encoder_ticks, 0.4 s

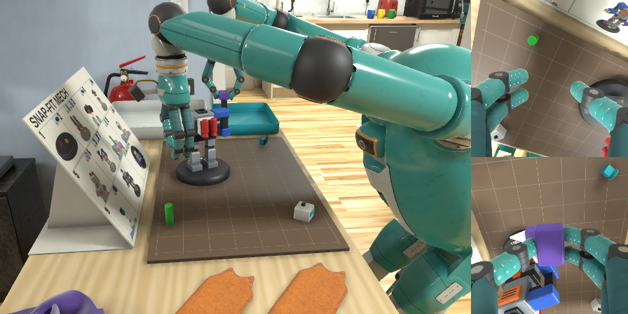R joints 125 63 -69 93 -72 103 58, 517 -152 1019, -2 2 -100, -100 -5 2, 21, tips 0 -19 145, 12 20 146, -12 20 146. L joints 130 54 -84 68 -73 97 -21, 612 166 995, 0 1 -100, 44 -90 -1, 44, tips 0 31 145, 12 -30 147, -12 -30 147. Torso joints 377. Base. Camera 512 914 1302, -2 -91 -41, -100 2 1
3468,2764,1263,3101,1227,3222,2709,21,0,-19,145,12,20,146,-12,20,146,3525,2662,1089,2817,1213,3154,1806,44,0,31,145,12,-30,147,-12,-30,147,377,0,0,2048

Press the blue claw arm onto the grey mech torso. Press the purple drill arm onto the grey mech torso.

3503,2665,1231,2909,1198,3239,2816,7,0,9,132,12,-6,134,-12,-5,135,3476,2690,1085,2808,1193,3118,1753,44,0,30,145,12,-30,147,-12,-30,147,377,0,0,2048
